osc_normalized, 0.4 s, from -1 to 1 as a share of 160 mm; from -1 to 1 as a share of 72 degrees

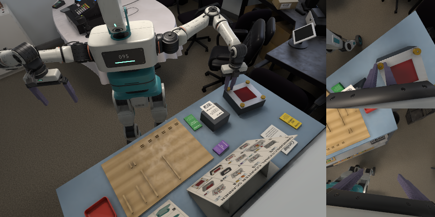R 329 -304 306, 0 0 -100, -1 -100 0, 128. L 170 570 93, 0 0 -100, -4 100 0, 22. Base. Camera 947 166 930, -63 0 -78, 9 99 -7

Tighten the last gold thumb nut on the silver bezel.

[0.000, 0.000, 0.000, 0.000, 0.000, 0.000, -1.00, 0.000, 0.000, 0.000, 0.000, 0.000, -0.700, 0.79, 0.000, 0.000, 0.000]
